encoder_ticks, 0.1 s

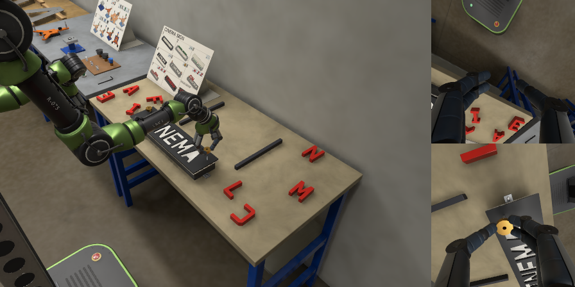R joints -2 12 81 -13 -55 -160, 604 -219 112, -1 0 -100, -97 25 1, 18, tips 0 -18 144, 12 17 145, -12 18 146. L joints 5 -19 117 -40 -110 -78, 309 310 140, 1 1 -100, -46 89 0, 43, tips 0 30 145, 12 -30 146, -12 -30 147. Torso joints 826. Base. Camera -7 -993 961, 49 59 -64, 76 -65 0
2022,2180,2970,1902,1424,232,18,0,-18,144,12,17,145,-12,18,146,2108,1834,3381,1595,794,1164,43,0,30,145,12,-30,146,-12,-30,147,826,0,0,2048

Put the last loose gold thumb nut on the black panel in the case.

2021,2180,2950,1902,1444,239,4,0,2,135,12,1,139,-12,1,139,2108,1834,3382,1596,794,1164,44,0,31,145,12,-29,146,-12,-30,147,826,0,0,2048
